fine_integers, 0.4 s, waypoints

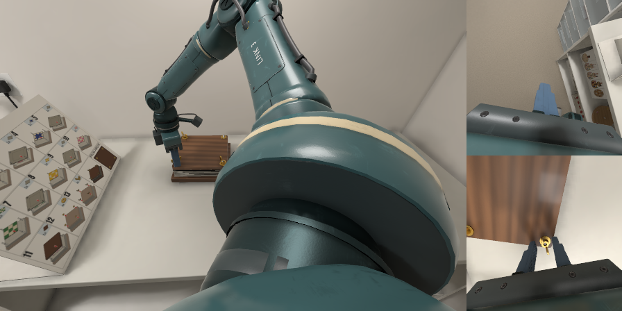R 451 -448 84, 0 0 -100, -75 67 0, 31. L 428 251 203, 37 -1 -93, -1 -100 0, 0. Base. Head -64 40. Camera 66 -77 521, 33 -69 -64, -90 -43 0
45095,-44810,8355,12840,-28659,-19,3078,42846,25089,20270,30787,-73,5975,0,0,0,0,-11222,6990

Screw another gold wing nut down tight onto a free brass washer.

45039,-44803,8328,13367,-28416,-9,4002,42837,25102,20262,30785,-71,5977,0,-65,-29,-2,-11100,6996
